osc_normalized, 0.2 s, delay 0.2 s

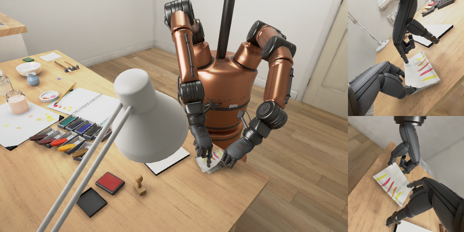R 621 -168 28, -10 -4 -99, 92 38 -11, 61, tips 13 -11 103, 12 89 104, 5 37 62, -8 33 55. L 647 -88 13, -14 -16 -98, -64 76 -4, 9, tips 13 -24 104, 13 -55 106, 5 -36 62, -8 -34 55. Camera 1192 -293 594, -81 3 -58, 2 100 3

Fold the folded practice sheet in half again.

[0.001, 0.000, -0.015, 0.000, 0.000, 0.000, -0.50, 0.000, 0.000, 0.000, 0.000, 0.000, 0.000, 0.000, 0.000, 0.000, 0.000, 0.000, 0.000, 0.000, 0.000, 0.000, 0.000, 0.000, 0.000, 0.78, 0.000, 0.000, 0.000, 0.000, 0.000, 0.000, 0.000, 0.000, 0.000, 0.000, 0.000, 0.000]
